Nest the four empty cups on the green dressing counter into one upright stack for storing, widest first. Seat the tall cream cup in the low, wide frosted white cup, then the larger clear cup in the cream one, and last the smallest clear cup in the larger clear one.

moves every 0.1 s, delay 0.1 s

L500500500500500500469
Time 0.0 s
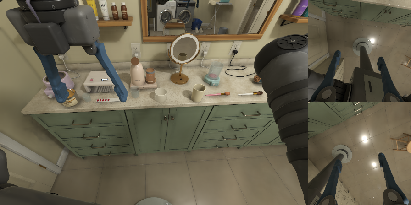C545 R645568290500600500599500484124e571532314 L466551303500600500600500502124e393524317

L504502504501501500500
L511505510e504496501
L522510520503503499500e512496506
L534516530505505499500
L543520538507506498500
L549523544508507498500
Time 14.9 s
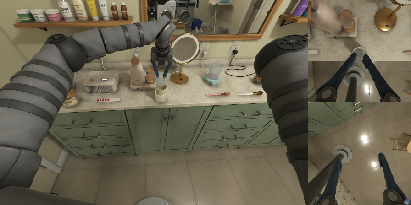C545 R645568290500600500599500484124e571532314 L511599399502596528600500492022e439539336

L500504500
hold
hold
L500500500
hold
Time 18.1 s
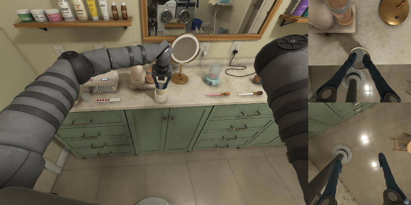C545 R645568290500600500599500484124e571532314 L511620399503596527600500491022e439551337

hold
hold
hold
hold
hold
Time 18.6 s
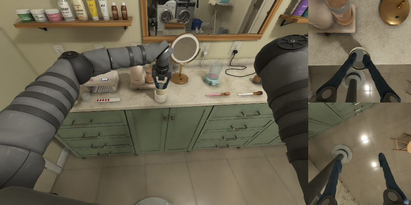C545 R645568290500600500599500484124e571532314 L511620399502596527600500491022e439551337

L500499500500500500490
L500499500500500500490
L500500500500500500490
L500500500500500500490
L500500500500500500488
hold
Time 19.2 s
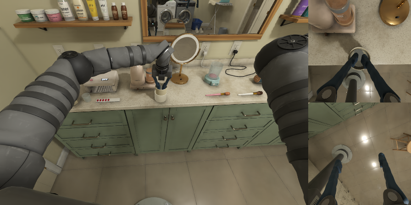C545 R645568290500600500599500484124e571532314 L511620399502596527600500491000e439551337

hold
hold
L500492500
L498482500
L491468499500498500500
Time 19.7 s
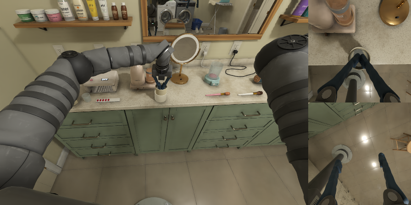C545 R645568290500600500599500484124e571532314 L511618399502596527600500491000e439549337

L480461499499497499500
L462466498498494499500
L446478497497491499500
L434489497497490500500
L429496496497489500500
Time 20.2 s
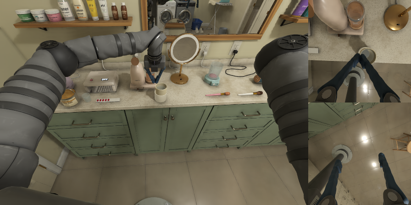C545 R645568290500600500599500484124e571532314 L499607398501597526600499498000e431543336

L427499496496489500500e445501486
L427500496496489499500
L427501496496489499500
L427501496496489499500
L427501496496488500500
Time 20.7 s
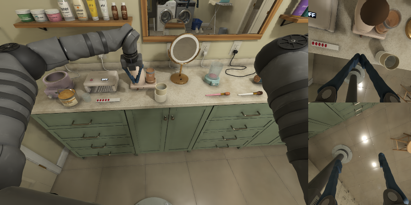C545 R645568290500600500599500484124e571532314 L468607397499598521599498514000e405543328

L427503496496488500500
L427505496496489500500
L428508496496489500500
L428510496496489500500
L428513496496489500500
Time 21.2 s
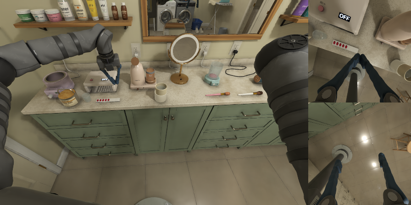C545 R645568290500600500599500484124e571532314 L440609395497599516596498529000e389543320

L428515496497488499500
L429516496497488499500
L429516496497489499500
L430516496497489500500
L434518497497491500500
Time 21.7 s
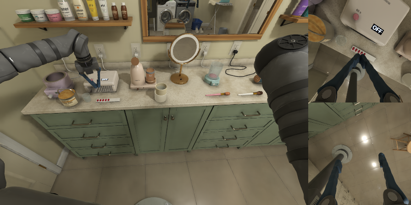C545 R645568290500600500599500484124e571532314 L412615394496599511590499543000e379547311

L440520497
L453523498499496500500
L467524498
L481522499500499501500
L491517499
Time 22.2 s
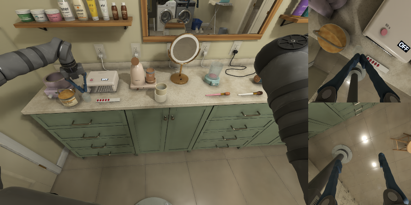C545 R645568290500600500599500484124e571532314 L394623393496600509587499549000e374550307

L496512500
L499507500
hold
hold
hold
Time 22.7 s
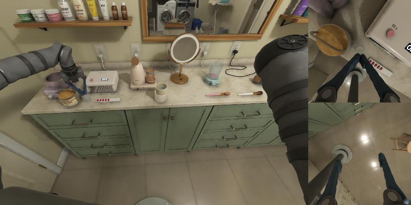C545 R645568290500600500599500484124e571532314 L393626393495599509587500549000e374552307

hold
L500506502
L500512504500501500500
L500516505
L500516504
L500514502
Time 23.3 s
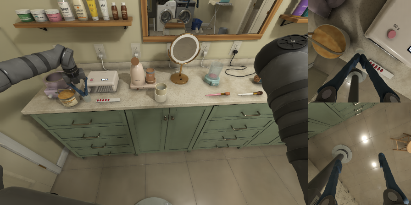C545 R645568290500600500599500484124e571532314 L393630394495600509588500548000e376553308

L500511502500500500514
L500508501500500500510
hold
hold
hold
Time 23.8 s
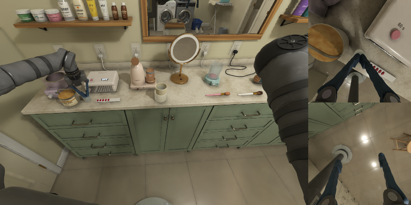C545 R645568290500600500599500484124e571532314 L393633394495600509588500548002e376555309

hold
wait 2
L500492500
L501481500
L505464501
L513452500
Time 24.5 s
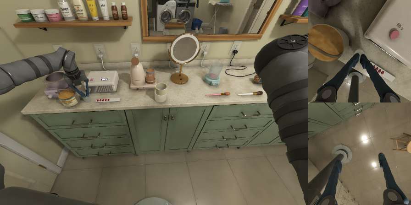C545 R645568290500600500599500484124e571532314 L393630394495600509588500548003e376553308

L526446501
L539447501
L552454502
L560461502
L566470502
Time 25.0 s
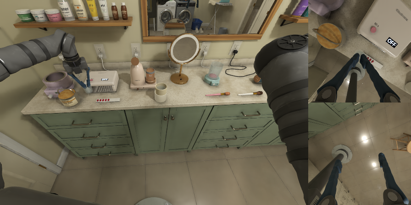C545 R645568290500600500599500484124e571532314 L406611395495599509588500548004e380544312

L569476502
L572482502
L573486502
L573489502
L573492502
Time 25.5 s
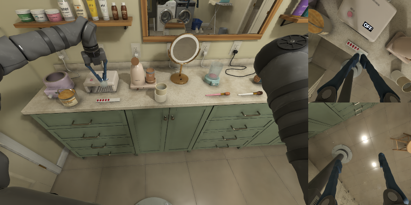C545 R645568290500600500599500484124e571532314 L433603396495599509588500548004e393540321

L573494502
L574496502e547500523
L574498502
L574499502
L574500502
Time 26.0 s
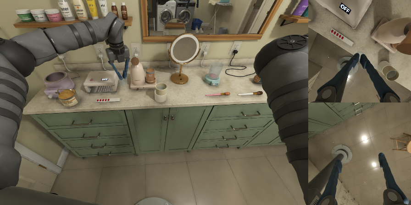C545 R645568290500600500599500484124e571532314 L459601397495600509588500548004e407539329

L574500502
L574500502
L574500502
L570501502
L565502501
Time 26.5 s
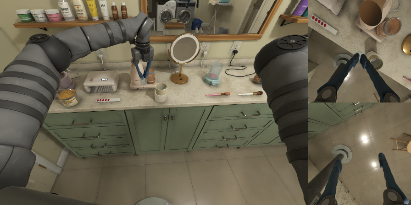C545 R645568290500600500599500484124e571532314 L488600398495600508588501548004e431538335

L556503501
L545505501
L531507501
L518508501
L508507500
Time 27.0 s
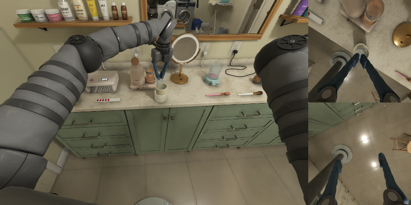C545 R645568290500600500599500484124e571532314 L510602398495600508588500548004e453540335

L503506500
hold
L500502501500499500500
hold
hold
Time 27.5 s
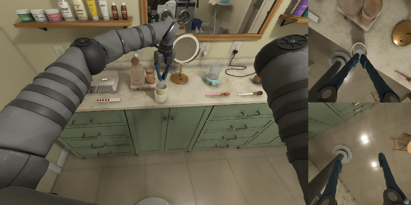C545 R645568290500600500599500484124e571532314 L511604398495600509588500548004e454541335

hold
hold
L500508499
L500517499e495513502
L499528499
L499535500
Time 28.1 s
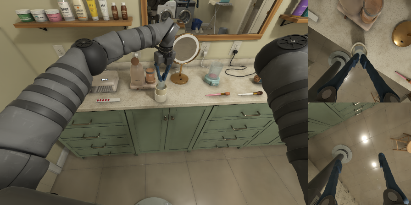C545 R645568290500600500599500484124e571532314 L511607398495600508587500549004e453544336

L500537500
L501535500501501500500
L501528500
L500520500
hold
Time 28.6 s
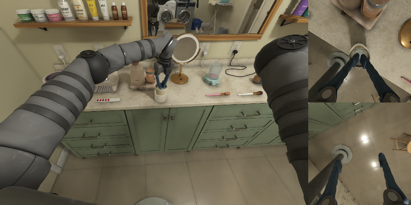C545 R645568290500600500599500484124e571532314 L511620398495599509588500548004e453551336

hold
hold
hold
L500501500
L500502500
L500504500
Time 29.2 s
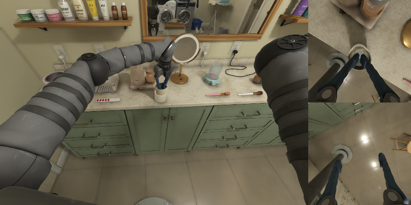C545 R645568290500600500599500484124e571532314 L511622398495599509588500548004e453552336

L500505500
L500506500
L500506500
L500507500499500499500
L500507500
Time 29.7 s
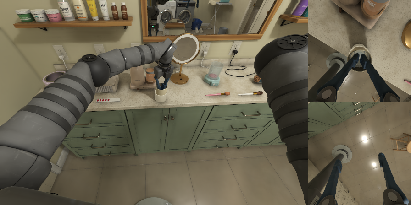C545 R645568290500600500599500484124e571532314 L511624398495599509588500548004e453553336

L500507500
L500506500
L500506500
hold
hold
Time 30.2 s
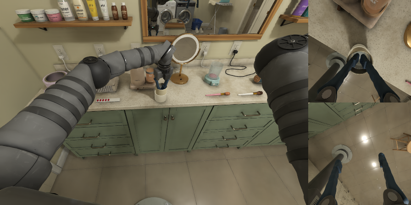C545 R645568290500600500599500484124e571532314 L511626398496600508588499548004e453555336

L500500500
hold
hold
hold
hold
hold
L500500500500500500495
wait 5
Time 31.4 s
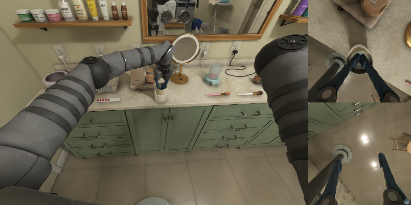C545 R645568290500600500599500484124e571532314 L511626398496600508588500548000e453555336

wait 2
L500492500
L500482500500500500540
L500466501500500500540
L500453500500500500540
L497443497500499500540
L493438491500500500540
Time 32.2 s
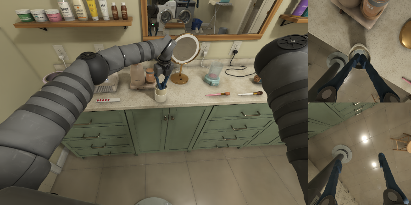C545 R645568290500600500599500484124e571532314 L511616398496600509588499548001e452547336

L485442481500500501540
L477450470499500501540
L471464463499500500540
L468477461499500500540e446486496
L471488464499500500533
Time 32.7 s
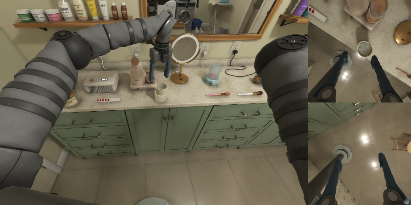C545 R645568290500600500599500484124e571532314 L504596389496599509588499548097e437535335

L475494469
L482498477
L487500484
L493500491
L496500495
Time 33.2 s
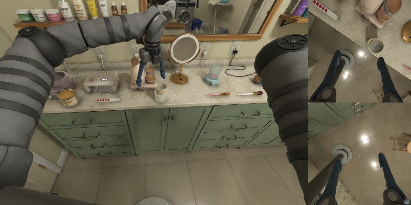C545 R645568290500600500599500484124e571532314 L496594379496599509588499548123e425534333

hold
hold
hold
hold
hold
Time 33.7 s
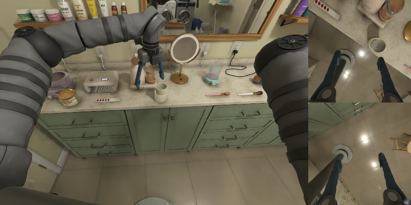C545 R645568290500600500599500484124e571532314 L495594378496600508587500548123e425534333

hold
hold
hold
hold
hold
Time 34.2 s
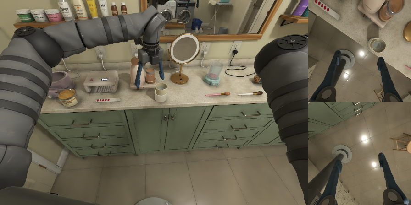C545 R645568290500600500599500484124e571532314 L495594378496600508587500548123e425534333

done
